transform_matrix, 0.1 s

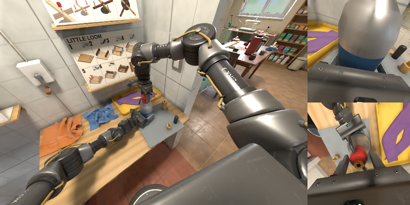R 610 -164 218, 0 0 -100, 98 21 0, 60. L 615 -174 65, 45 -88 -17, -89 -45 0, 92. Base. Head -22 45. Camera 126 -30 669, 66 -26 -70, -37 -93 0
right matrix: -0.212 0.977 0.002 0.610 0.977 0.212 -0.005 -0.164 -0.005 0.001 -1.000 0.218; gripper: 0.060
left matrix: 0.078 -0.891 0.447 0.615 -0.150 -0.454 -0.878 -0.174 0.986 0.002 -0.169 0.065; gripper: 0.092
base: 0.000 0.000 0.000
head: -0.379 0.781

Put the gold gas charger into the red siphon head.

right matrix: -0.207 0.978 0.001 0.610 0.978 0.207 -0.003 -0.164 -0.004 0.001 -1.000 0.217
left matrix: 0.079 -0.886 0.458 0.616 -0.151 -0.465 -0.873 -0.175 0.985 0.000 -0.171 0.064; gripper: 0.080
head: -0.381 0.780
